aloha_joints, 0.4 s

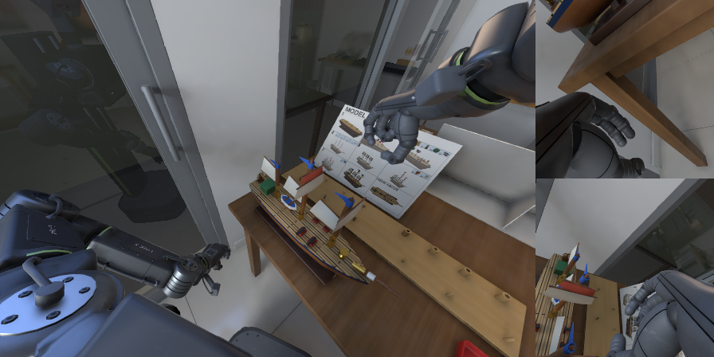R joints 137 40 -98 118 103 -70 52, 416 -51 1145, 1 -1 -100, 88 48 1, 14, tips 14 21 90, 14 58 92, 5 37 62, -8 34 55, -18 33 50. L joints 56 75 -122 134 -20 -61 108, 305 262 682, 9 0 -100, -100 0 -9, 21, tips 13 -23 105, 19 -57 105, 5 -56 105, -8 -34 55, -18 -32 50. Torso joints 641. Base. Camera 129 30 1316, 67 26 -69, 35 -94 0
[0.971, 1.310, -2.137, 2.344, -0.356, -1.066, 1.891, 0.26, 0.013, -0.023, 0.105, 0.019, -0.057, 0.105, 0.005, -0.056, 0.105, -0.008, -0.034, 0.055, -0.018, -0.032, 0.050, 2.394, 0.696, -1.715, 2.061, 1.793, -1.214, 0.909, 0.17, 0.014, 0.021, 0.090, 0.014, 0.058, 0.092, 0.005, 0.037, 0.062, -0.008, 0.034, 0.055, -0.018, 0.033, 0.050, 0.641, 0.000, 0.000, 0.000]

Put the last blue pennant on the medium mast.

[0.970, 1.308, -2.137, 2.341, -0.356, -1.065, 1.893, 0.26, 0.012, -0.023, 0.104, 0.019, -0.057, 0.105, 0.005, -0.056, 0.105, -0.008, -0.034, 0.056, -0.017, -0.032, 0.050, 2.498, 0.665, -1.765, 1.973, 1.903, -1.211, 0.829, 0.17, 0.014, 0.021, 0.090, 0.014, 0.058, 0.092, 0.005, 0.037, 0.062, -0.008, 0.034, 0.055, -0.018, 0.032, 0.050, 0.642, 0.000, 0.000, 0.000]
